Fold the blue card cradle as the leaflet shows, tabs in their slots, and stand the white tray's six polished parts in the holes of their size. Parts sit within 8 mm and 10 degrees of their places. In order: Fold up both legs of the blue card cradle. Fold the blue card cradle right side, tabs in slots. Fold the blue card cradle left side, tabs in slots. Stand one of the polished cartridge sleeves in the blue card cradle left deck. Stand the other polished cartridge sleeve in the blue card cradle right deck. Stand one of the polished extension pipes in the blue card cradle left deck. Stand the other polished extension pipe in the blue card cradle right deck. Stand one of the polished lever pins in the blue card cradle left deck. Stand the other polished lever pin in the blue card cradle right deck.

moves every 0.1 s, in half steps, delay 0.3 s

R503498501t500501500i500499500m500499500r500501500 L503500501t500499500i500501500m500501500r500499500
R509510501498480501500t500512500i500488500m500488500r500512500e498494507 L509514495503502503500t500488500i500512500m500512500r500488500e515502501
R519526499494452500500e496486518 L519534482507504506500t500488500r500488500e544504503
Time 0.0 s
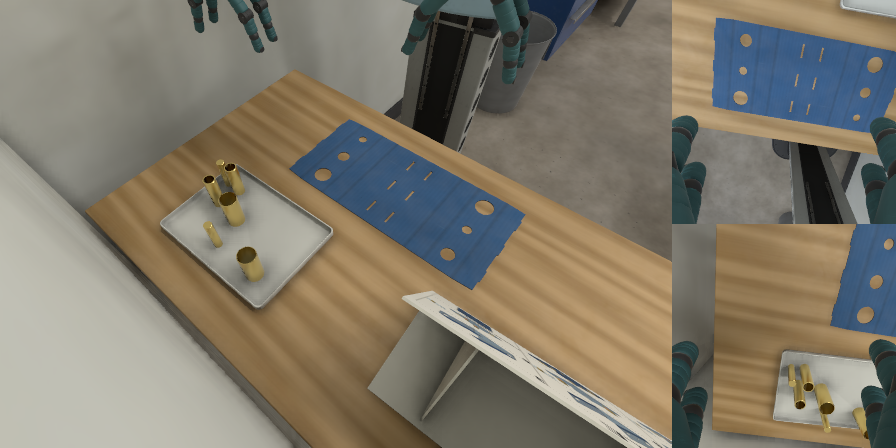C556 R453584407502600500585498448112t519434631i519566631m481566631r481434631e434560474 L538567362499600501415499553112t519566631i519434631m481434631r481566631e608546356

R528540500492426501500t500511499i500489499m500489499r500511499e496488525 L530554472510504509500t500489500i500511500m500511500r500489500e567506507
R536548499490410502500t500511499i500490499m500490499r500510499e498500522 L537564467513506512500t500489500i500511500m500511500r500489500e572516510
R539550496489404500500t500512500i500489500m500489500r500511500 L539570468516506513500t500489500i500511500m500511500r500489500
R538552494489402500500t500513500i500488500m500488500r500512500 L539570468516506513500t500489500i500511500m500511500r500489500
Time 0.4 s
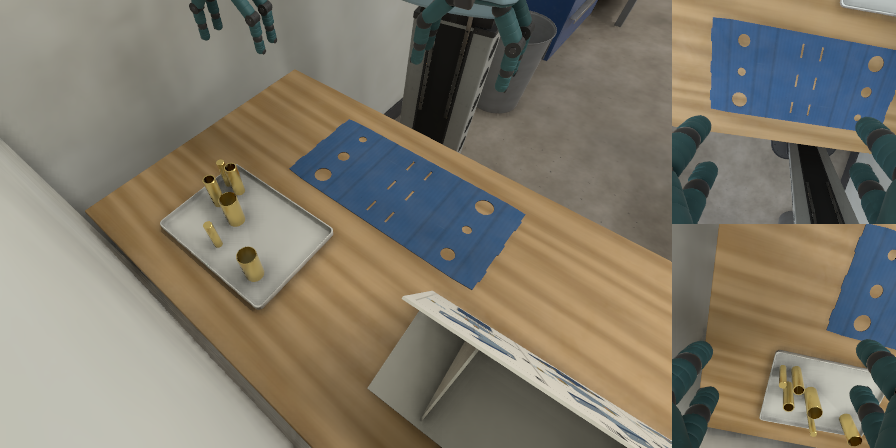C556 R455586407502600498593498462094t519445631i519555632m481555632r481444632e434559475 L540570360498600503416496554095t519555631i519444631m481444631r481556631e610547356

R536554493489404500500t500513500i500488500m500488500r500512500 L539570466513506512500t500489500i500511500m500511500r500489500
R535554496487404500500t500512500i500488500m500488500r500512500 L539570466513506512500t500489500i500511500m500511500r500489500
R535552496488404502500t500512500i500488500m500488500r500512500 L537568467513506512500t500489500i500511500m500511500r500489500
R535548496486402503500t500512500i500488500m500488500r500512500 L538566469510506511500t500488500i500511500m500511500r500488500
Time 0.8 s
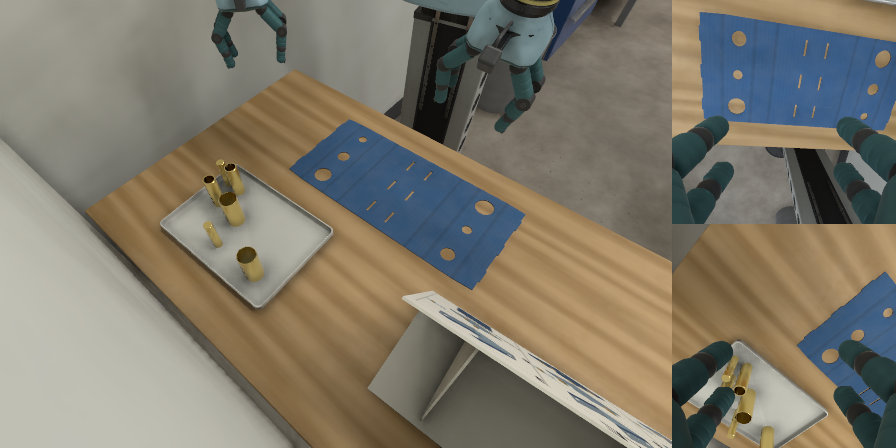C556 R462596405504600494597498525063t519462631i519541631m481541631r481459631e433561479 L547584354490599513419484556066t519540631i519458632m481458632r481542631e625552359

R535544496486402503500t500512500i500488500m500488500r500512500 L538560469508504510500t500488500i500512500m500512500r500488500
R535540498484404504500t500505500i500488500m500488500r500512500 L537556467506504511500t500489499i500512499m500512499r500487499
R535536498482404504500t500505500i500495500m500495500r500505500 L537552467505504509500t500494499i500511499m500511499r500492499
R535534498479404506500i500494500m500494500r500506500 L536548470503504508500t500496500i500506500m500506500r500494500
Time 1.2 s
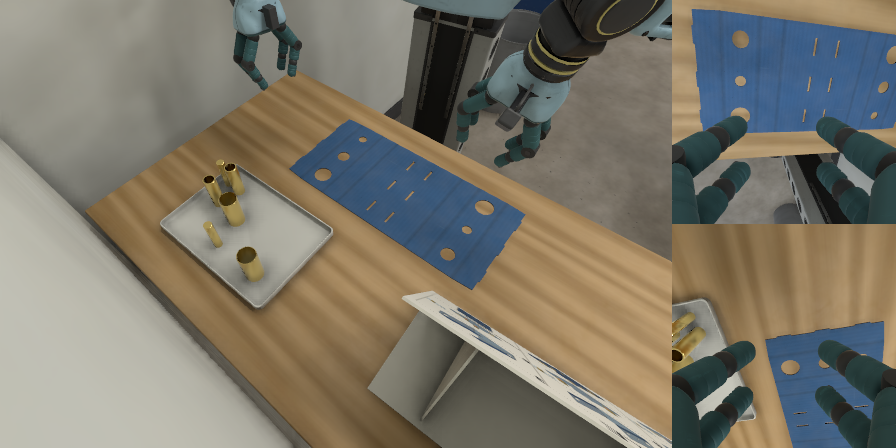C556 R468604404507599490573502569038t519475631i519529631m481529631r481471631e434564480 L552594349484597520422475557042t519527632i519469632m481469632r481531632e631557361

R535528498477404506500t500504499i500494498m500494498r500506498 L536544470500504506500t500499500i500501500m500501500r500499500
R536526499477406506500t500511496i500482494m500482494r500518494 L534544470498502507500t500493498i500510497m500510497r500489497
R538524499477406506500t500504499i500493498m500493498r500507498 L534542470498502507500t500499499i500503499m500503499r500498499
R537524497477406506500t500497502i500503502m500503502r500497502 L534542470498502507500t500493498i500511497m500511497r500489497
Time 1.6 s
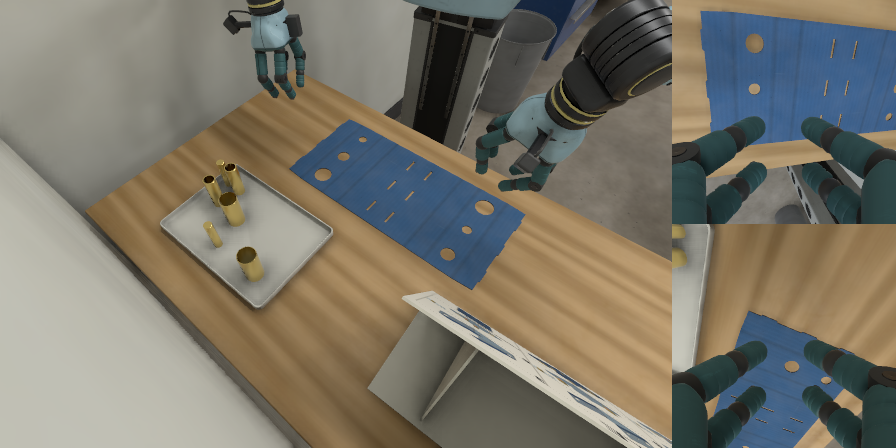C556 R475611403511598485524512596022t519482631i519520631m481520631r481480631e434567481 L559603343480595523425470558023t519519631i519480631m481480631r481521631e637560364

R535526496475404507500t500494502i500508503m500508503r500492503 L536542470498502507500t500503501i500498501m500498501r500502501
R532528495475404507500 L535544468498504507500
R528540496479418508500 L533554473498502505500i500495502m500495502r500505502
R522556496485438506500 L525566480497502503500
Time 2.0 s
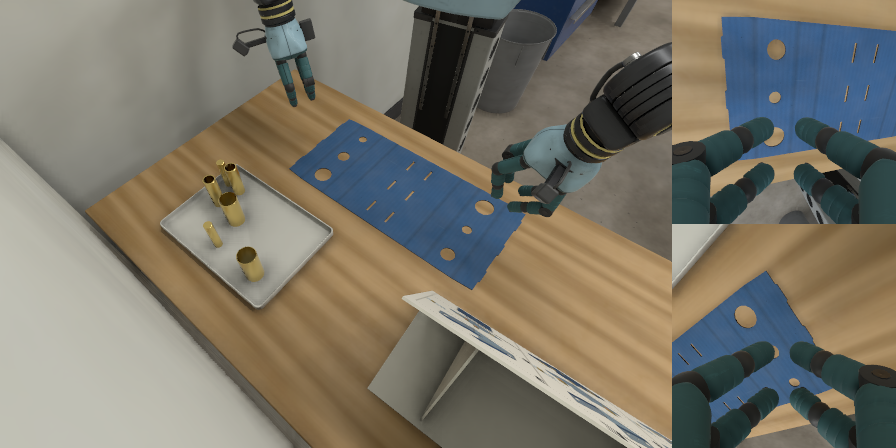C556 R481615403517597480469524592013t519485631i519514630m481514630r481486630e434569482 L564610338476594523427467560011t519514629i519487629m481487629r481513629e641561367

R513568500491462503500 L515574488
R505570502 L505574496
R501556504 L501556502
R500532504 L500532504
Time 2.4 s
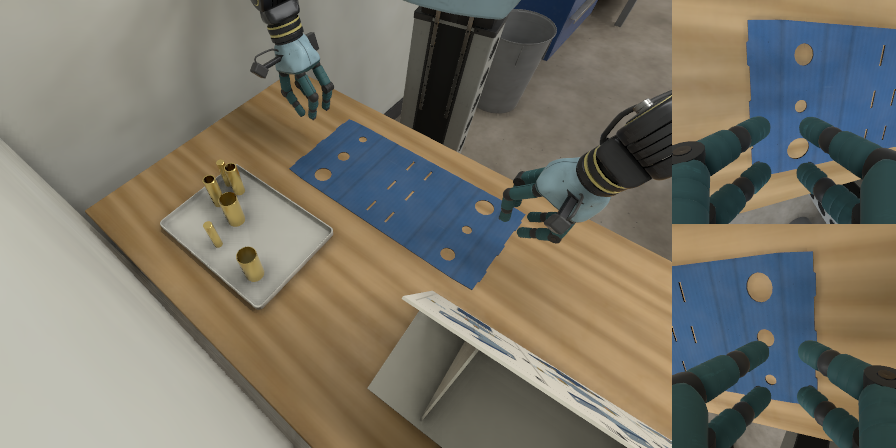C556 R486622402523595479431531565019t519482631i519518631m481518631r481482631e435573482 L569620333474594523429465561019t519518631i519483631m481483631r481518631e643563368

hold
hold
hold
hold
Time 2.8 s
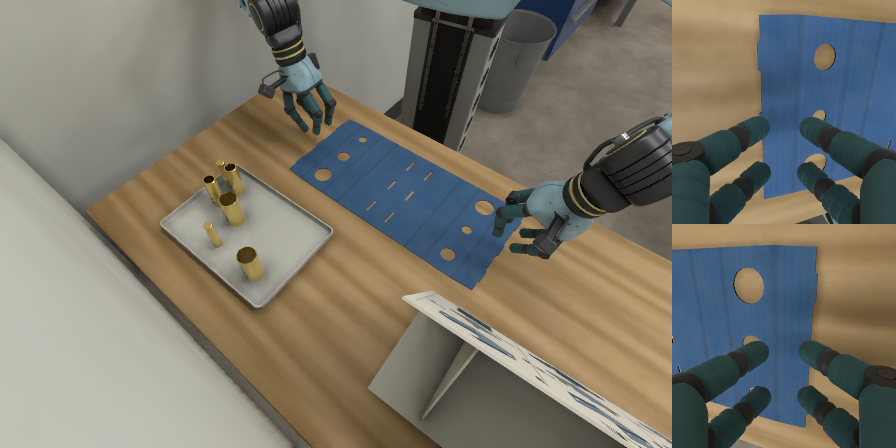C556 R486631402524595479428532561019t519482631i519518631m481518631r481482631e436576482 L570629333474594523429465561019t519518631i519483631m481483631r481518631e643566368

hold
R501498502
L499496503
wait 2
L501498502
hold
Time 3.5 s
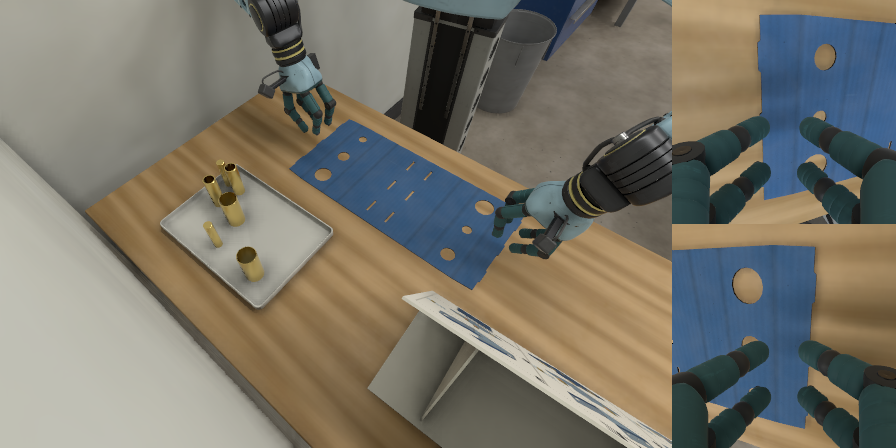C556 R486631402524595479428532561019t519482631i519518631m481518631r481482631e436576482 L569629333473594522429465561019t519518631i519483631m481483631r481518631e643566368

hold
R509520512 L503524508501502502500
R515542522499502498500 L507548512
R516556520 L507562512
R509556512 L505556509
R503546503 L500546506
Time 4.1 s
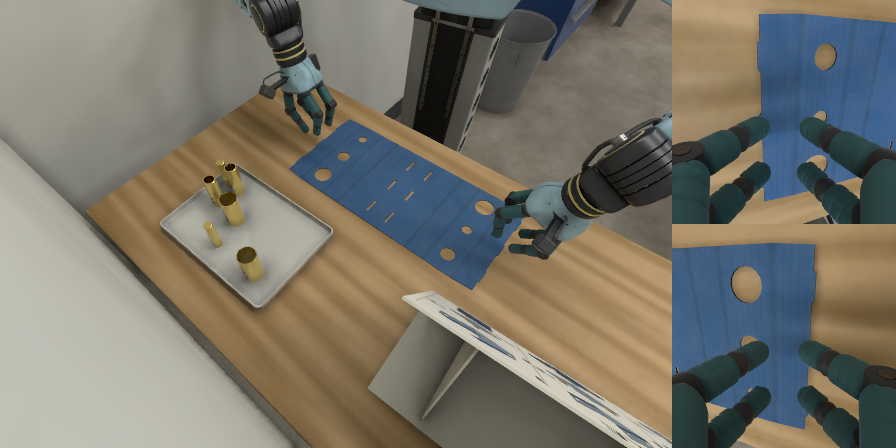C556 R487633403524595479428532561019t519482631i519518631m481518631r481482631e436576482 L570631333473594523430465562019t519518631i519483631m481483631r481518631e643566368

R501536502 L497534503
R501522502 L497520503
R503510501 L497508503
R504502499 L494502507i500499500m500499500
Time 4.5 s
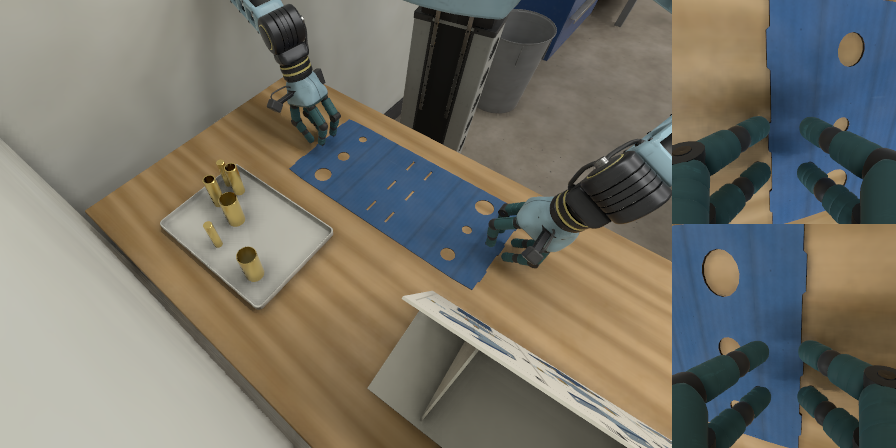C556 R488642405525595479429533562019t519482631i519518631m481518631r481482631e437579484 L570641334473593523430464562019t519518631i519483631m481483631r481518631e642569369

R508500493 L491502510
R511500490 L488502513
R511502490 L488502513
R509502495 Li500498501m500498501
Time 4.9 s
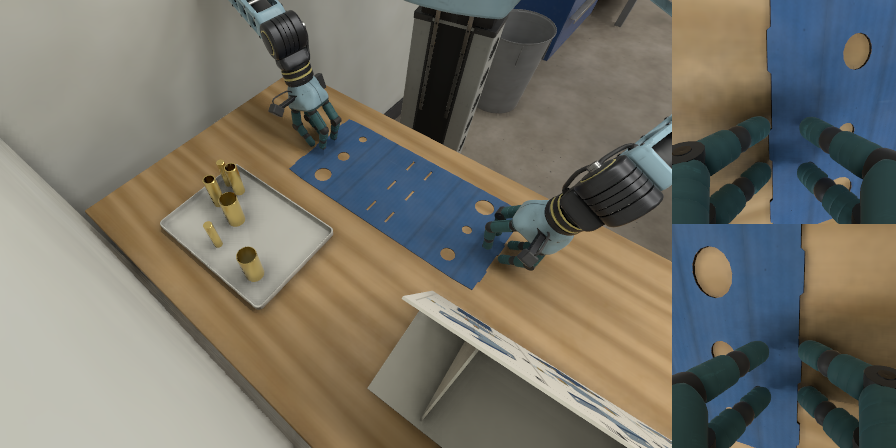C556 R489644405524595478428533562019t519482631i519517631m481518631r481482631e437580484 L570642335473594523430465562019t519518631i519483631m481483631r481518631e641570368

hold
R504502499
hold
hold
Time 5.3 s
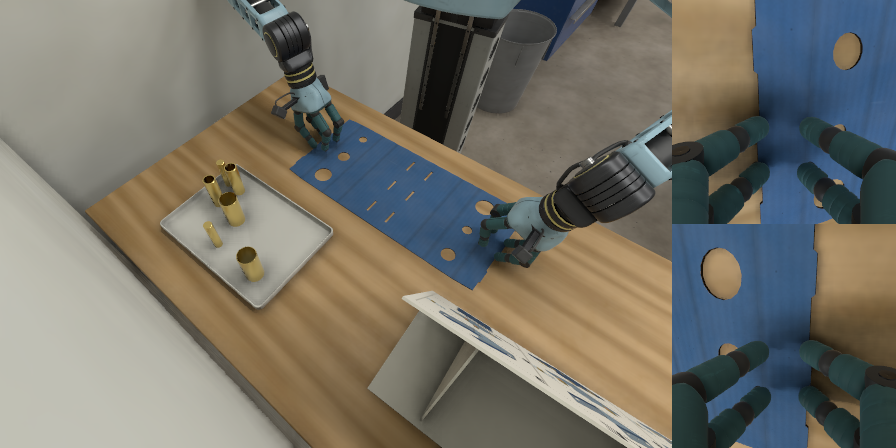C556 R490644403524595478428532562020t519482631i519519631m481519631r481482631e438581481 L568642336473594523430465562020t519518631i519482631m481481631r481518631e641570368

R504494499e497492497 L498496505
R504486499 L495488504
R504476499497500497500m500498500 L495478504503500503500m500501500
R504470500493500494500 L495468504505500507500i500501500
R505462502490500491500i500498500 L496460506508500510500
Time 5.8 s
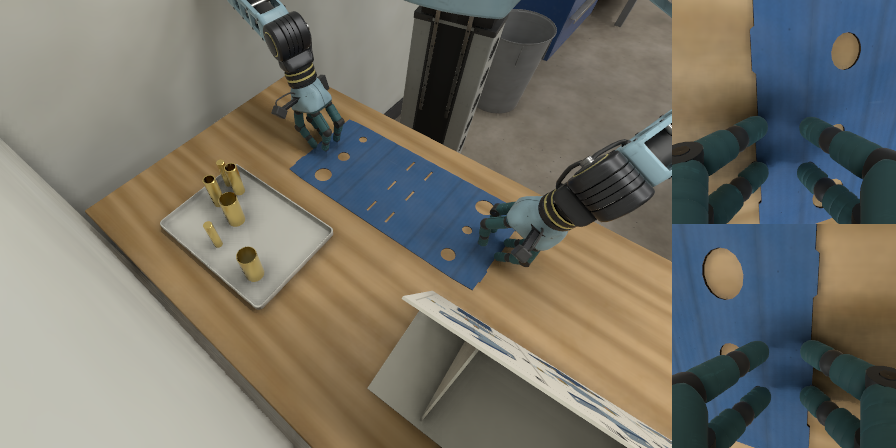C556 R491643403524595479428532562020t519482631i519519631m481520631r481482631e438581481 L568642336473594523430465562021t519518631i519481631m481480631r481518631e641570368

R509458501490500489500m500497500 L496456508510500511500i500503499m500504499
R509458497490500489500m500496499 L493458509510500511500
R510462492491500488500i500496499m500495499 L492462512510500511500i500504499m500505499
R510466492492500490500i500494499 L490468512508500510500i500505499m500506499
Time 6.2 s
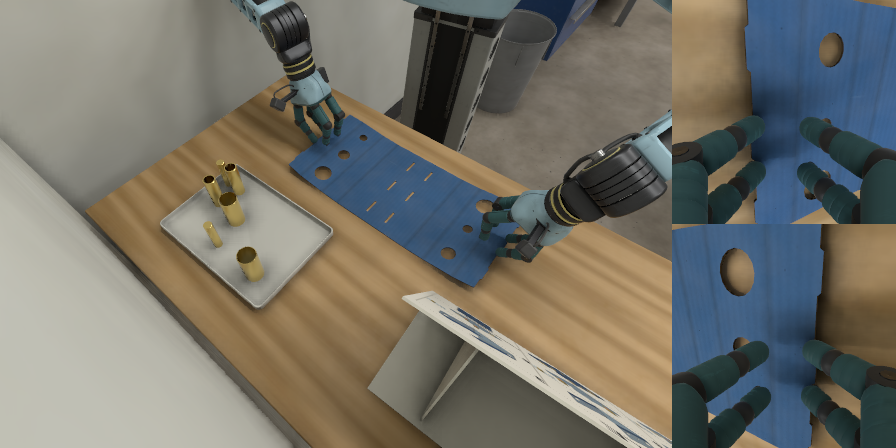C556 R491638403527593475430537561022t519482631i519521632m481521632r481482631e437579482 L567637336470592525431461561023t519518631i519479632m481479632r481518631e642569369

R510474492493500492500m500493498 L490474512i500506498m500507498
R509484495i500493498m500492498 L492484512504502505500i500507498m500508498
R506494498i500492498m500491498 L495496508i500508498m500509498
R501506502m500491497 L499510503i500508498m500509498
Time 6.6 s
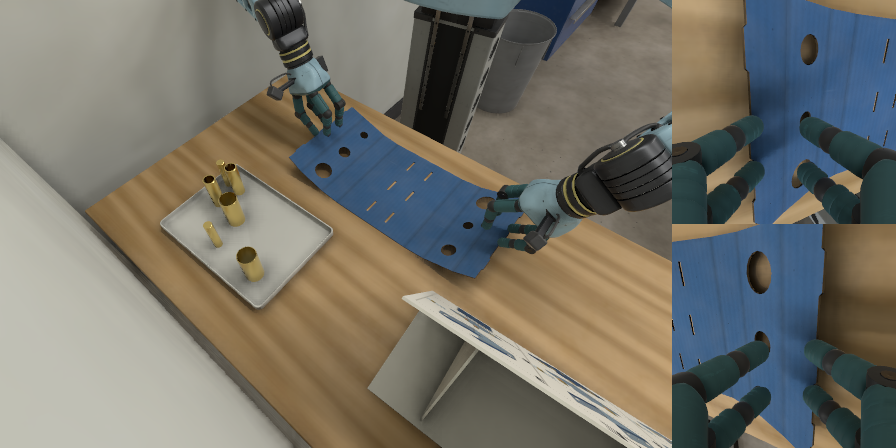C556 R492632402532590471432543559023t519482631i519522632m481522632r481482631e436577485 L566630337465589530433454559024t519518631i519478632m481478632r481518631e643567369

R496518508i500491497m500491497 L503522497m500510498
R493530511m500491497 L507530495i500509497
R492536512i500492498 L507536495m500510497
R493538509m500492498 L507538495
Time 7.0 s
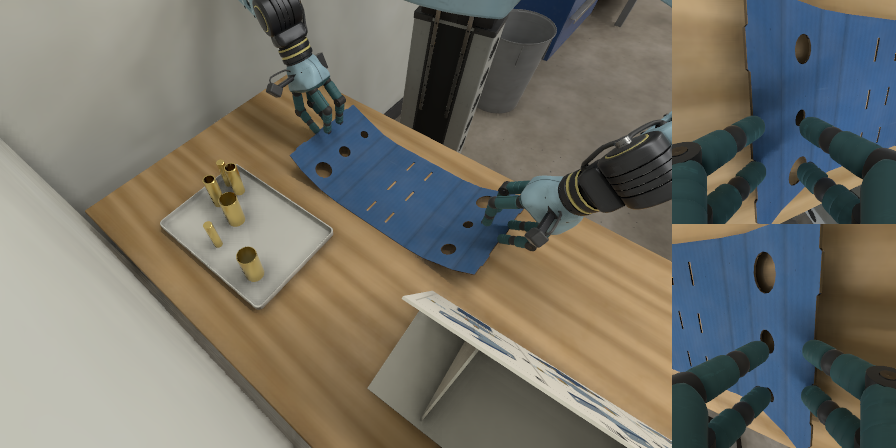C556 R492631402533590470432544559021t519482631i519519631m481519631r481482631e436576486 L566630337464588531434453559022t519518631i519480631m481480632r481518631e643567369

R495536508 L505536496
R495530508m500494499 L505528496
R493522509m500495499 L507520495
R486510514497500497500i500496499m500496499 L514510491503498503500i500504500m500506499
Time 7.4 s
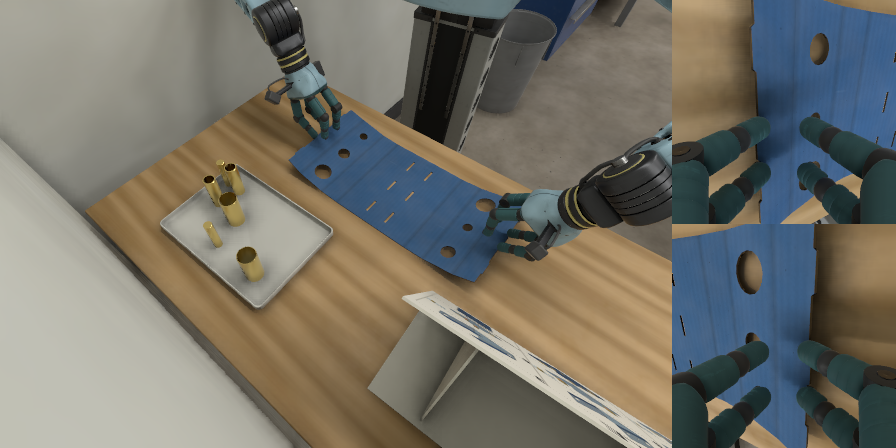C556 R490636403533589470432545559018t519482631i519517631m481516630r481482631e436577488 L568635336464588531434453559019t519518631i519483630m481483631r481518631e643569369

R478500521495500493500i500498500m500498500 L522498485505498507500i500502500m500504499
R476484522493500492500i500502500m500502500 L525484482507500508500i500498501m500499500
R501498504500500500500i500504501m500505501 L496498508499500498500i500495501m500494501
Ri500505501m500505501 L484504514m500494502
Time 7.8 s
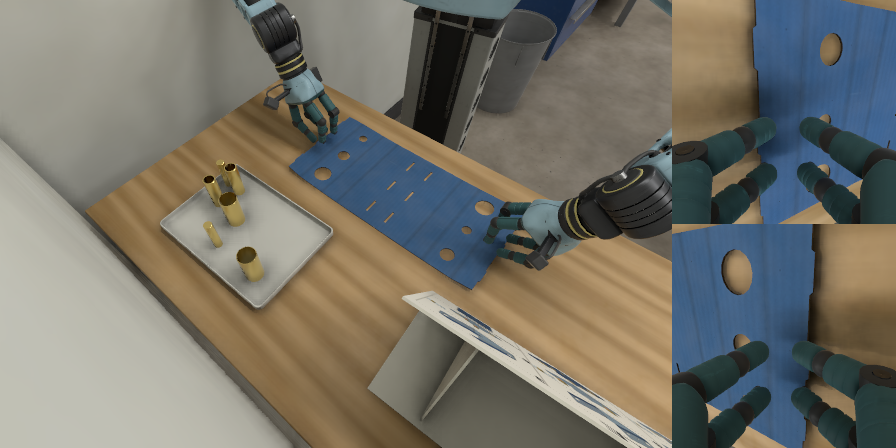C556 R489640405534589469433546558014t519482631i519513630m481512630r481482631e437577491 L570638334462587532435450558014t519518631i519487630m481489629r481518631e642570369

Li500496501
hold
hold
R499500503 Lm500499500
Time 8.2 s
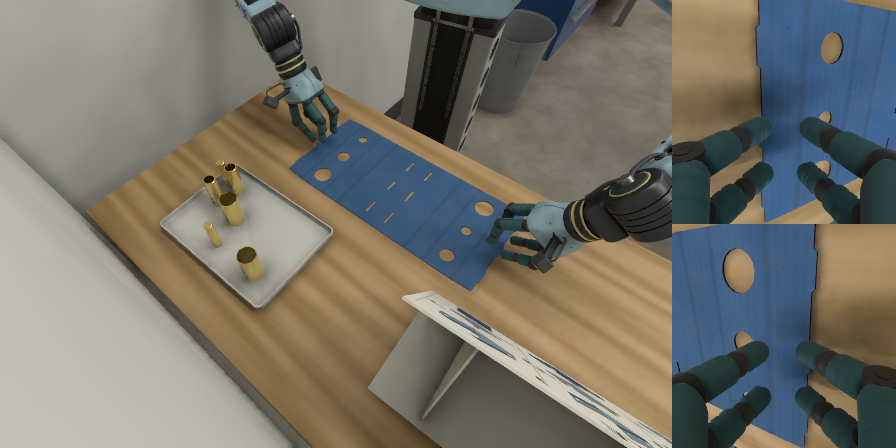C556 R489640405534589469433546558018t519482631i519516631m481516631r481482631e437577491 L570638334463587532435451558018t519518631i519484630m481484631r481518631e642570369

B500501500
R495500504 L500498504 B500503499
R493500505500498500500 L498498507 B500504497
R493500505 L498500511498498501500 B500506496
R491500505500496500500 L497500514 B500508495
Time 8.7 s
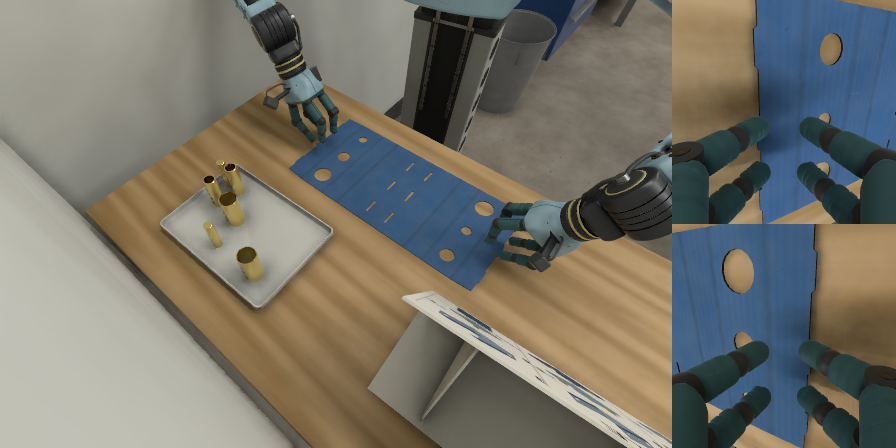C556 R489640405534589469433546558019t519482631i519518631m481517631r481482631e437577490 L569638334463587532435451558020t519518631i519482631m481482631r481518631e642570369

R488498507 L495500517500496500500 B500510493
R485498506500496500500 L495500517 B501511492
R483498506 L494498519501496502500 B501512492
R481500507500496500500 L492498520501496502500 B500514492
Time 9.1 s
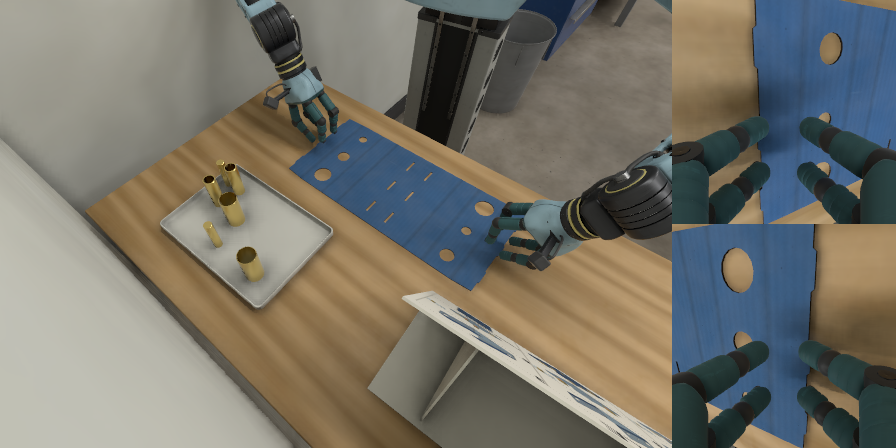C556 R489640405535589470433546558019t519482631i519518631m481517631r481482631e439577491 L569638334463587532435452558020t519518631i519482631m481482631r481518631e644570367

R480500510500496500500 L491498522500494500500 B500515490
R481500511498494501500 L492498524500494500500 B501515490
R478500510500494500500 L492500524 B501516490
R476500509500494500500 L490500525500496500500 B500517489
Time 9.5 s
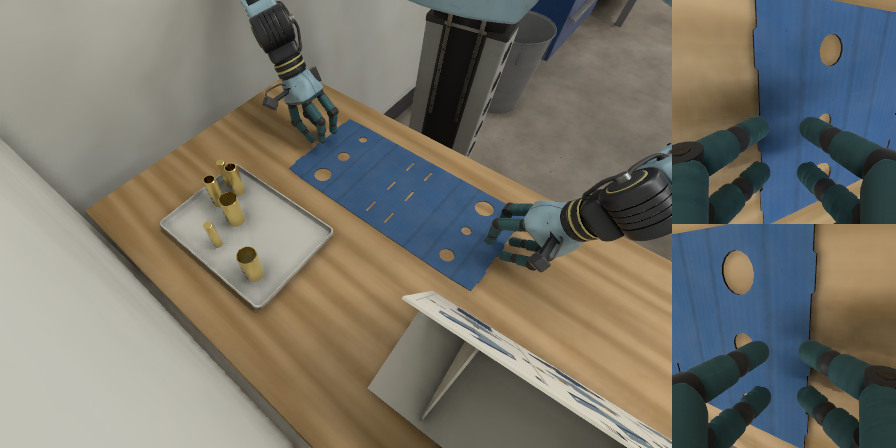C556 R489640405535589469433546558019t519482631i519518631m481517631r481482631e444576493 L569638334463587532435451558020t519518631i519482631m481482631r481518631e647569363

R476500509500494500500 L490500525500494500500 B500517488
R478498510 L493498526500494500500 B501516489
R478498510500496500500 L491498527500494500500 B501516490
R476500509500494500500 L490498525500496500500 B500516490
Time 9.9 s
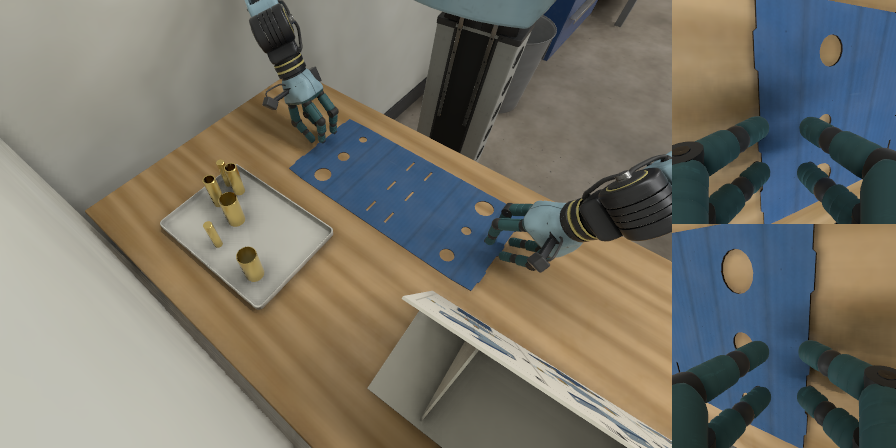C556 R489640405535589469433546558019t519482631i519518631m481517631r481482631e450574495 L569638334463587532435451558020t519518631i519482631m481482631r481518631e651569357

R477500508 L490500525500496500500 B500516490
R480498510500494500500 L494500524501494502500 B501515490
R482498509 L494500524 B501513491
R482500509500496500500 L492498520500496500500 B500512492
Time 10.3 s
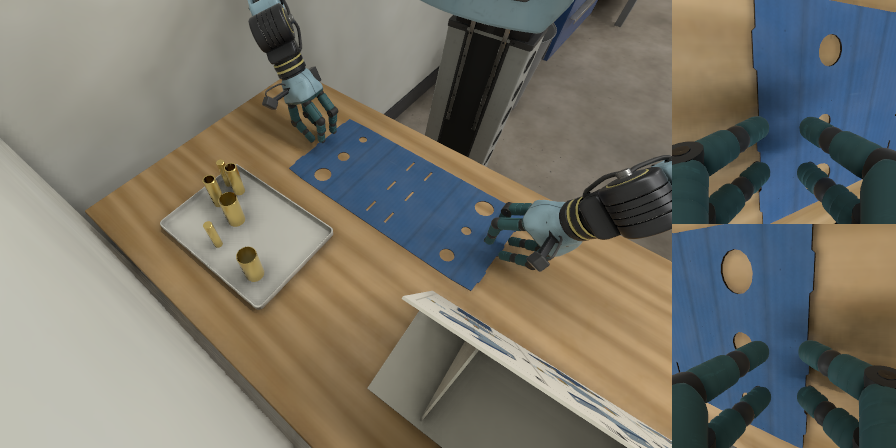C556 R489640405535589469433546558019t519482631i519518631m481517631r481482631e457573496 L569638334463587532435452558020t519518631i519482631m481482631r481518631e654569352

R484500508 L492498518500496500500 B500511493
R486500509500496500500 L495498517 B500510494
R489500506 L497498514 B500508495
R491500503 L496498512500498500500 B500506496
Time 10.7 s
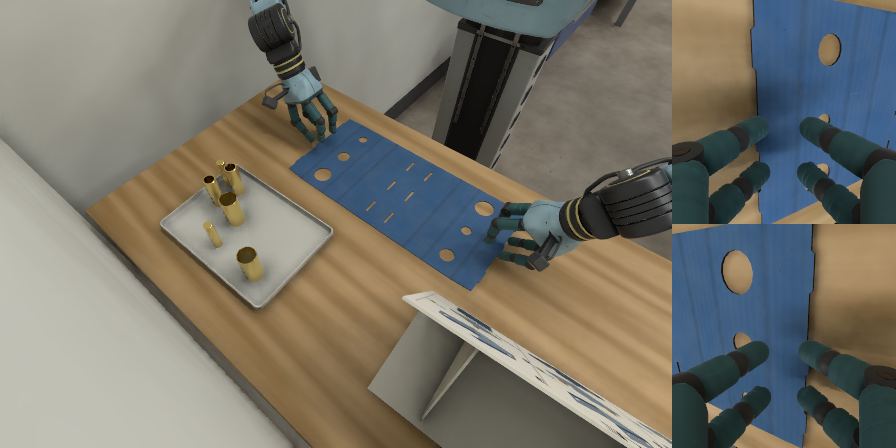C556 R489640405535589469433546558019t519482631i519518631m481517631r481482631e463572496 L569638335463587532435451558020t519518631i519482631m481482631r481518631e656568347

B500504497
R495498504
L500500504 B500501499
hold
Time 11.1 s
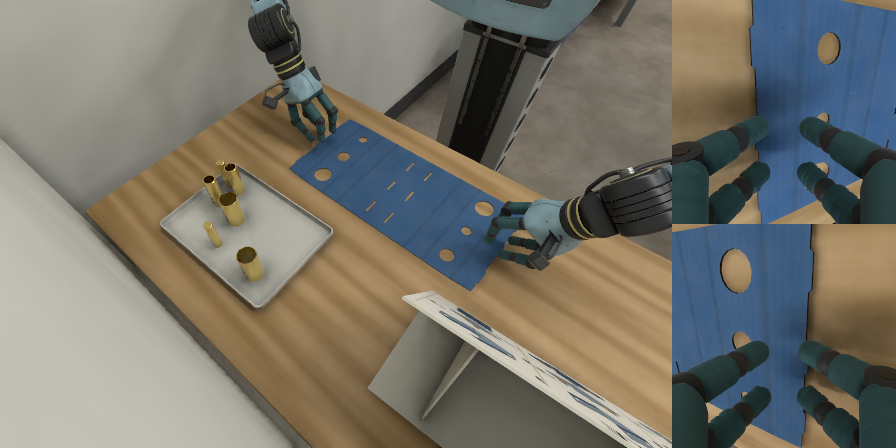C556 R489640405535589470433546558019t519482631i519518631m481517631r481482631e466572497 L569638335463587532435451558020t519518631i519482631m481482631r481518631e658568343

hold
hold
R501504497505500507500 L503502497493500494500
R502510495511500513500 L506506493486500486500
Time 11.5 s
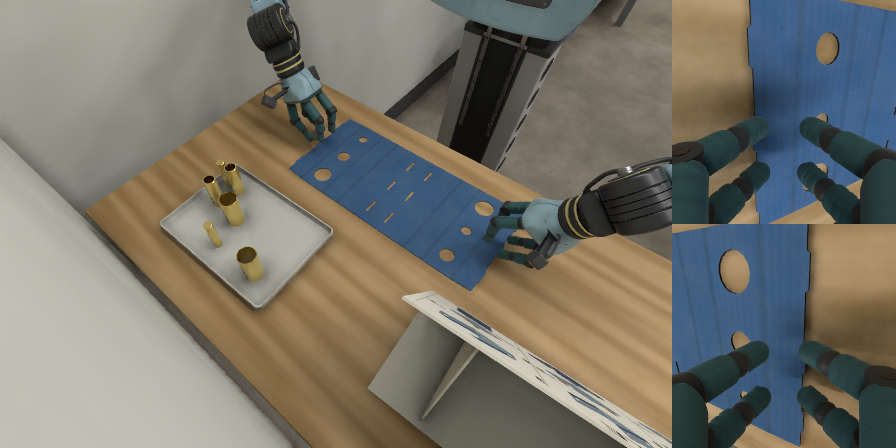C556 R488640405535589469433546558019t519482631i519518631m481517631r481482631e467572497 L569638335463587532435451558020t519518631i519482631m481482631r481518631e658568343

R504518494515500518500 L505514496485500482500
R505522496515500518500 L500520500485500482500
R505518496511500513500 L497518503489500487500
R505512496 L498514505
R507506495 L495506508
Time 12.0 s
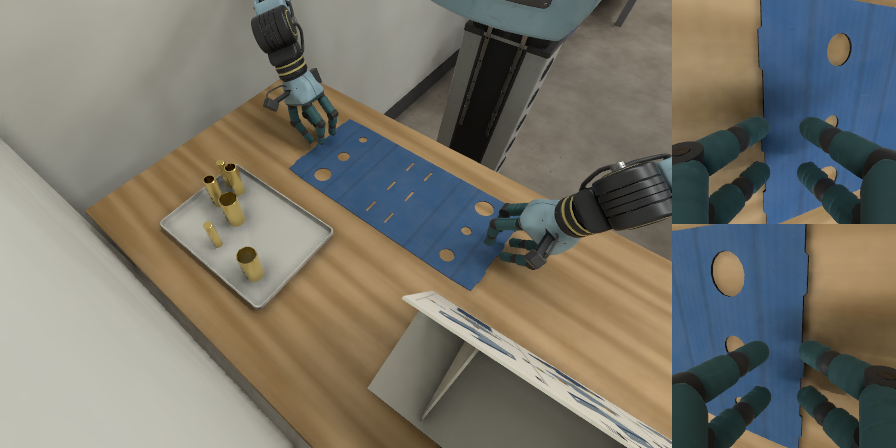C556 R488642405528593475430538561019t519482631i519518631m481517631r481482631e466574493 L570640334470592526431460561020t519518631i519482631m481482631r481518631e656569342

R511504496 L492502512
R514502493 L490502512
R514502491500500500500m500501501 L489502510
R511502494
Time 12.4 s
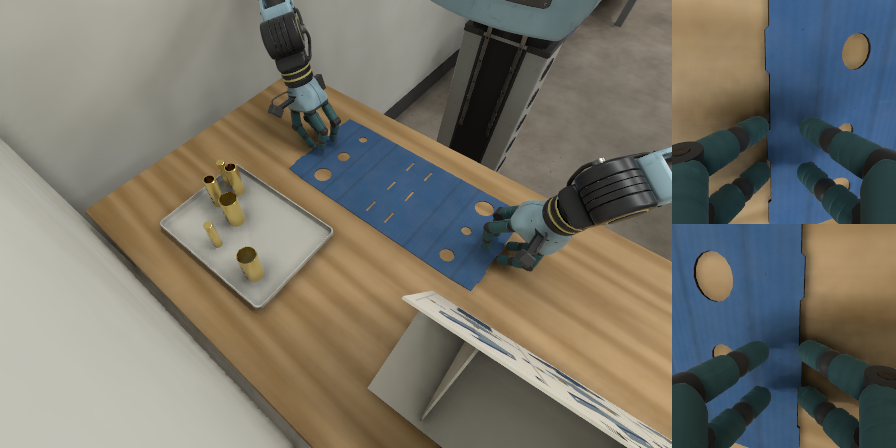C556 R489644404524595478429533562019t519482631i519517631m481517631r481482631e466575491 L569642334474594523430465562020t519518631i519482631m481482631r481518631e655570341

Ri500501501 L494502507
hold
Li500501500
Ri500499500m500498500 Li500502500m500502500
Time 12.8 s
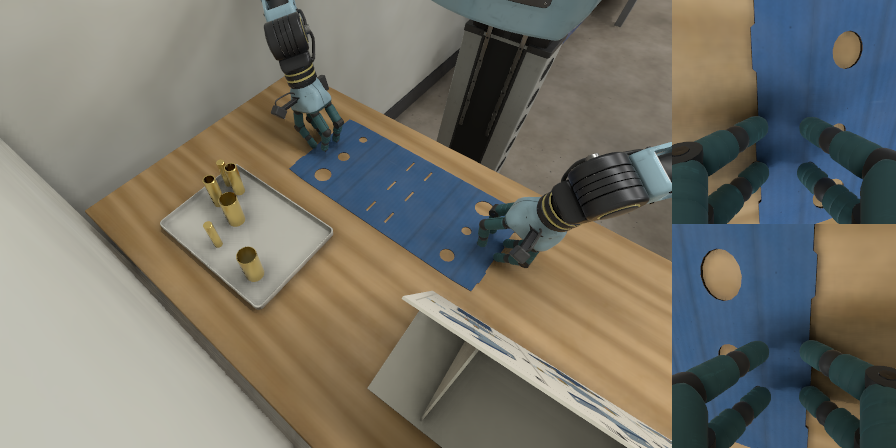C556 R490644403524595479429532562020t519482631i519519631m481519631r481482631e466576489 L568642336474594522430466562021t519518631i519481631m481481631r481518631e653571341

Rm500497500
Ri500498500 Lm500503500
Li500503500
Rm500496499
Ri500498500 Lm500504500
R506500498 L498500505i500503500
R506494498i500497500m500495499 L495492504m500504500
R506484498497500497500 L495482504503502503500i500503500
R506474498493500494500 L495474504505502507500m500505499
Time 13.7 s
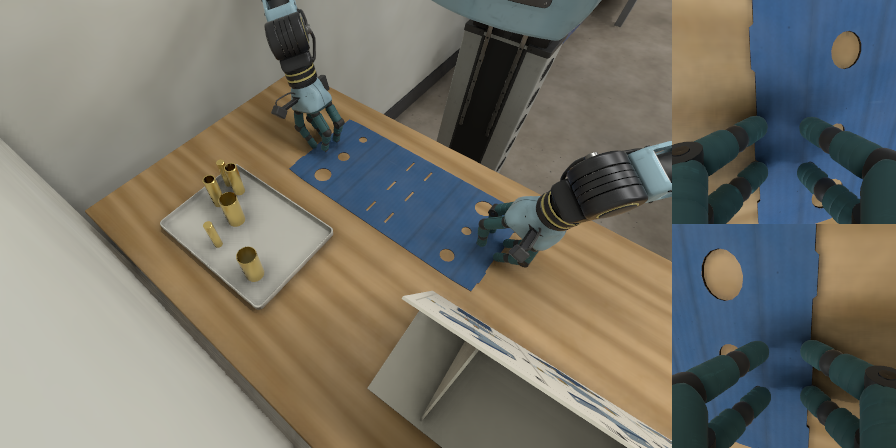C556 R490644403523595479429531563020t519482631i519519631m481520631r481482631e466576489 L567642336474594522429466562021t519518631i519481631m481481631r481518631e653571340

R508466497490500491500i500496499m500494499 L496466506508500510500
R508460497490500489500 L495460508509500514500i500505498
R511458494489500487500m500493498 L493458509511500513500i500506498m500507498
R512460493489500487500i500494498m500492498 L492460512511500513500i500507497
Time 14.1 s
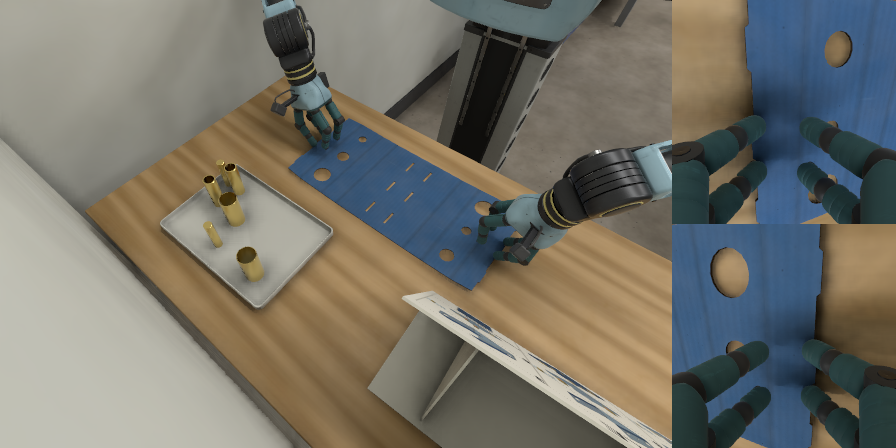C556 R491641402525594477429534562022t519482631i519520632m481520632r481482631e466575490 L567639336473593524431464562022t519518631i519480632m481480632r481518631e654570341

R514464491490500489500i500493497m500491497 L490464512510500511500i500508497m500509497
R514470491492498490500i500492497m500490497 L488470515508500510500i500509497m500510497
R512478491i500491497m500489497 L490480514m500510497
R510488492496500495500i500491497m500489497 L492490512i500509497m500510497
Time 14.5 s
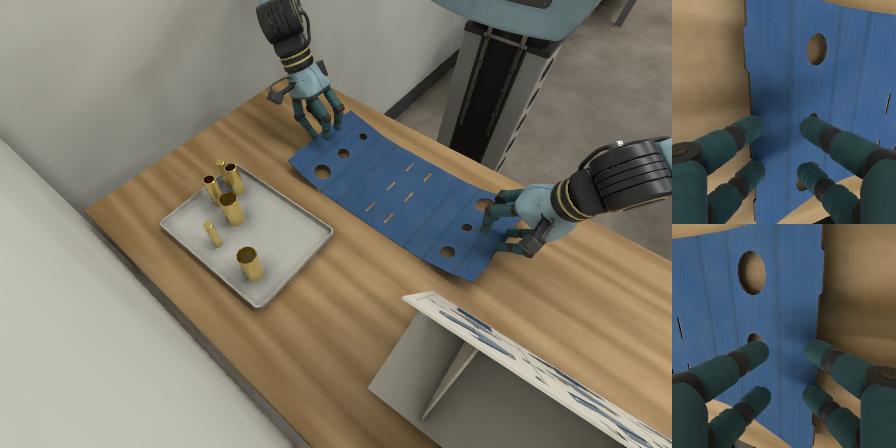C556 R492634402530591472432541560023t519482631i519522632m481522632r481482631e466573492 L566632337467590528433457560023t519518631i519479632m481478632r481518631e656568341

R506502498m500489497 L496502506m500511497
R501516502i500491497 L501516502i500509498
R496528506i500492498m500490498 L506526498m500510497
R493536509 L509534495
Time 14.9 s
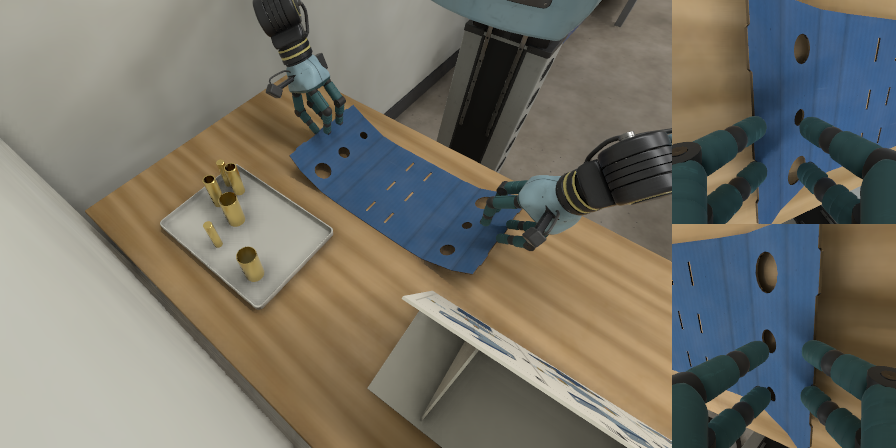C556 R492630401533590471432544559021t519482631i519519631m481520631r481482631e466572493 L565629338465589530434454559021t519518631i519481631m481480631r481518631e657567342

R493538509 L507536495
R496536508i500494499 L506536498m500508498
R498530505i500495499 L506532498
R498524505 L506524500
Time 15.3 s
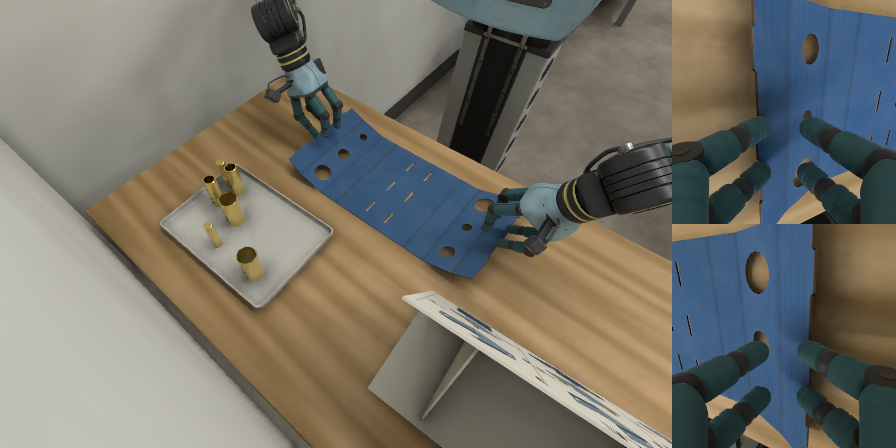C556 R491634402533590471433544559018t519482631i519516630m481517630r481482631e466572494 L567633336465589530434453559019t519518631i519483630m481483631r481518631e657568342

R493516509497500497500i500496499m500493498 L511514494503502503500i500505499m500507498
R485506516494500496500m500494499 L519506487505500507500i500504500
R479492523493500492500i500498500m500496499 L525492480507500508500i500502500m500504499
R479478523493500492500i500502501m500502501 L525476480508500510500i500497501m500498501
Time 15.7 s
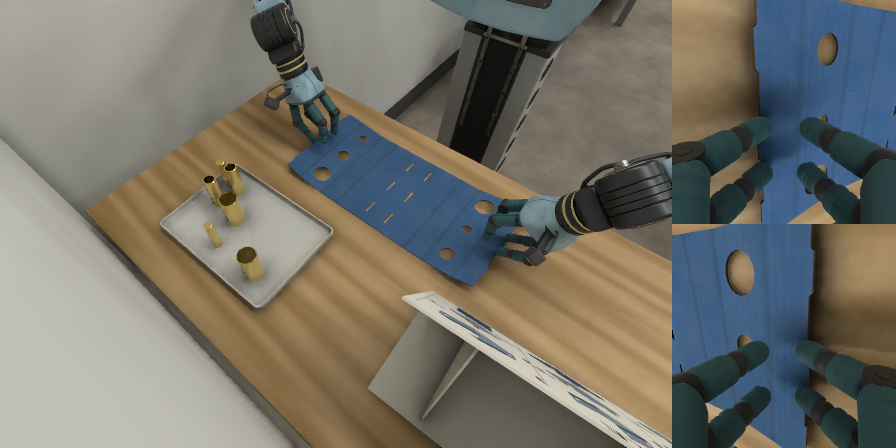C556 R489639403533589470433545559017t519482631i519515630m481515631r481482631e467573495 L568638335464588530434453559017t519518631i519485630m481485630r481518631e657569342

R485474516493500492500i500505501m500506501 L519472487507500508500i500495501m500494502
R492480507m500506501 Li500495501m500494502
Rm500505501 Lm500495501
hold
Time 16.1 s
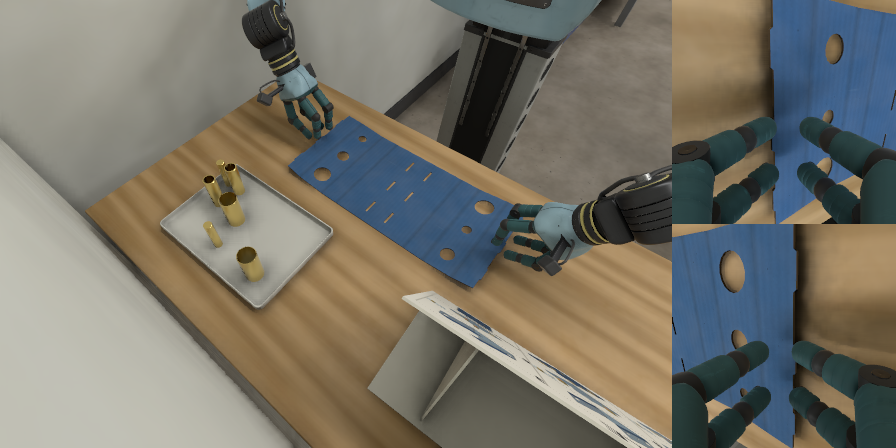C556 R486638406537587467435550557015t519482631i519514630m481512630r481482631e467571498 L572636332460585534437448557016t519518631i519486630m481488630r481518631e660568344

hold
L501498502
hold
hold
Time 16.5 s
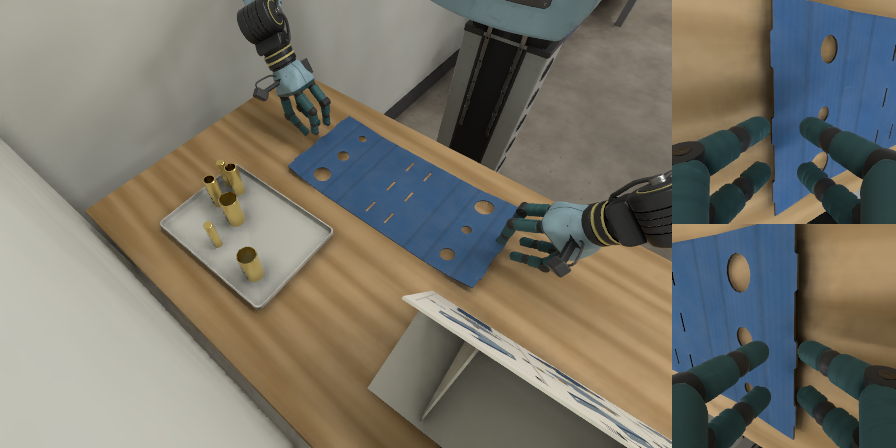C556 R485636407538586466436551557019t519482631i519518631m481518631r481482631e468570500 L572634332459584535437446556019t519518631i519483631m481482631r481518631e661567344

R501500502
R501500504
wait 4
R508514493504500505500 L495514508496500495500
R514526486508500510500 L486526514493500492500
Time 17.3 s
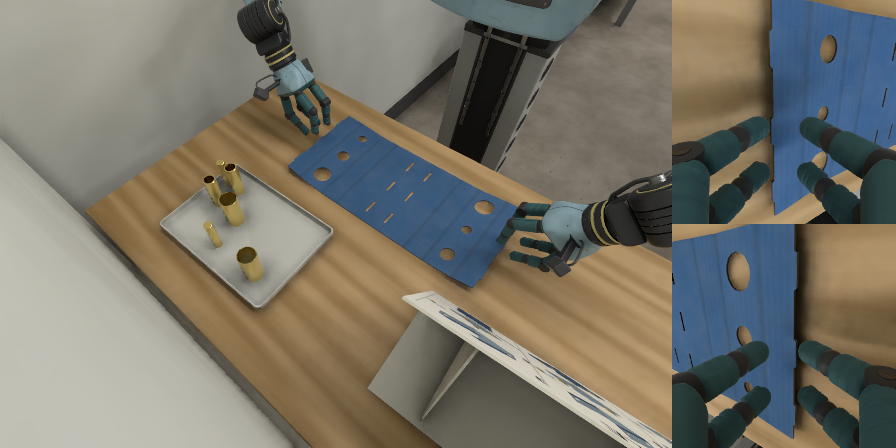C556 R486636407538586466436551557019t519482631i519518631m481518631r481482631e468570500 L572634332459584535437446556019t519518631i519483631m481482631r481518631e661567344

R517528483510500511500 L481532518490500489500
R517522483511500513500 L482524515489500487500
R515512488509500512500 L484514514490500489500
R515506490505500509500 L488506513493498492500
R511500496
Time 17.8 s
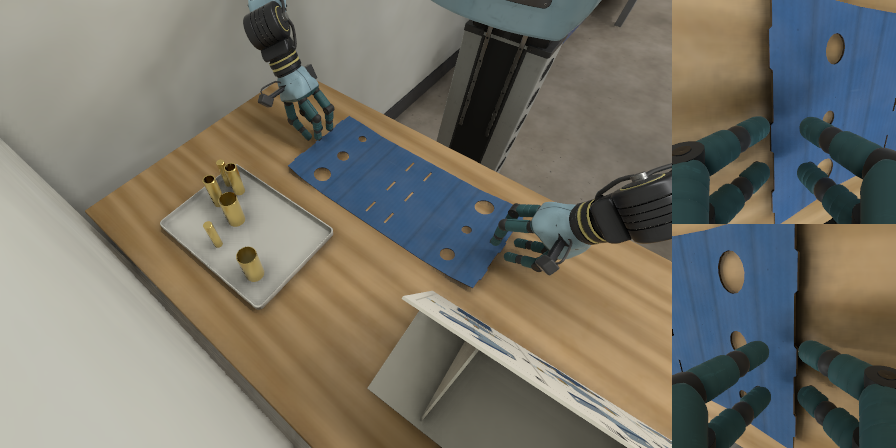C556 R487640405535588469434547558019t519482631i519518631m481518631r481482631e467572497 L571638333463587533435450558019t519518631i519483631m481482631r481518631e659568343

L498498505497500499500
hold
Ri500499500 Lm500502500
Rm500498499 L499500503
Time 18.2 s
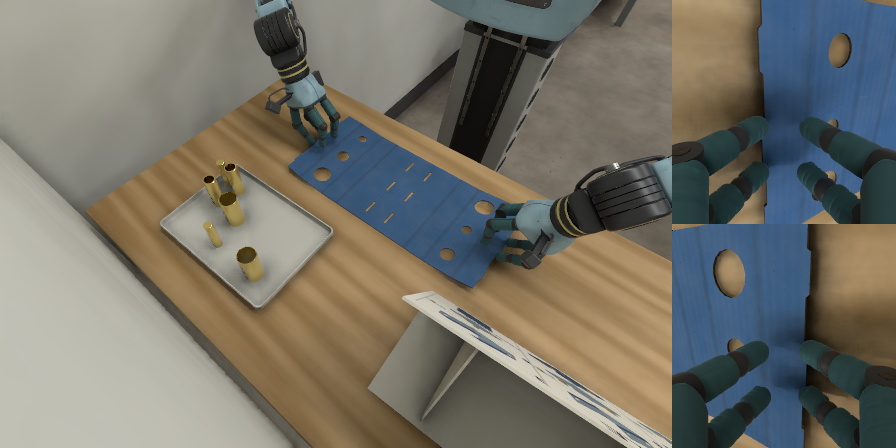C556 R489641403530591473431541560020t519482631i519518631m481519631r481482631e467574493 L568640335467590528432457560021t519518631i519481631m481481631r481518631e656570342

hold
Lm500503499
Ri500498500m500497499
Li500502499
Ri500497500 Lm500503499
R502500499497500497500 L500498504503500503500i500503499
R504500499493500492500m500497500 L500498504508500510500m500503499
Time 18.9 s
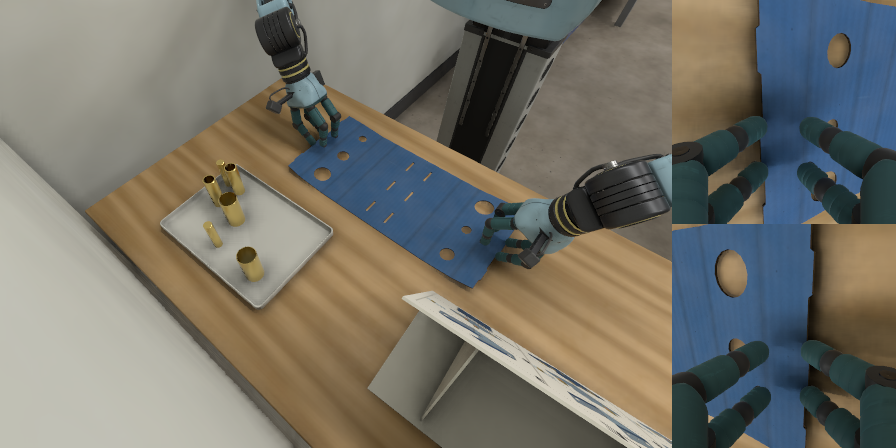C556 R490641403530591473431541560021t519482631i519519631m481519631r481482631e467574493 L568640335468590528433457560021t519518631i519481631m481481631r481518631e656570342

R504498499489500487500m500498500 L499494503511500513500i500502500m500503499
R504492499489500487500i500497499 L499490503511500513500
R504486499492500490500 L498484505508500510500m500504499
R506476498i500495498m500496499 L496476508
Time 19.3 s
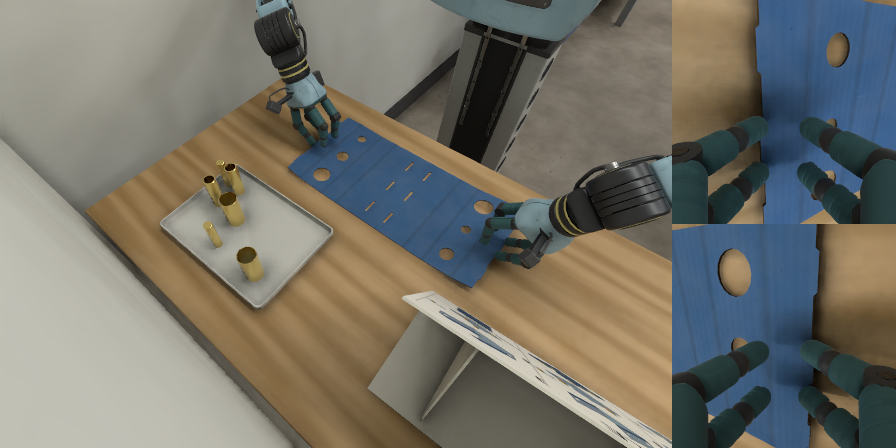C556 R490641403531591472432542559020t519482631i519519632m481519631r481482631e467574494 L568640335466589529433455560021t519518631i519481631m481481631r481518631e657570342

R509468495m500495499 L493470509
R510464492500500500500i500494498 L492466512500500500500i500503499m500505499
R511466490501500502500m500494499 L488466513499500498500i500504499
R515470488504500505500i500493498 L487468516496500495500m500506499
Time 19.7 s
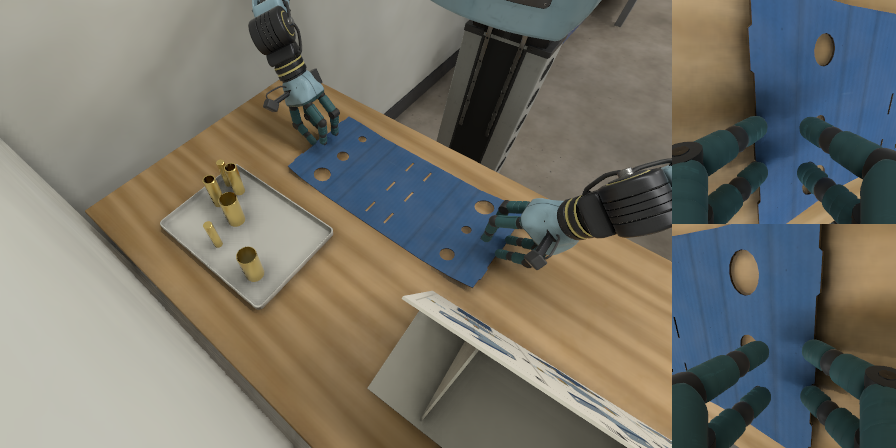C556 R490639403537587468434549557022t519482631i519520632m481520631r481482631e467573495 L568637335461586533436449557021t519518631i519481631m481480631r481518631e658569343

R515474488 L485472516496500495500i500505499m500507499
R515480488501500504500i500493498m500493499 L487478516
R514486491 L488486513i500506499m500508498
Rm500493498 Li500507499
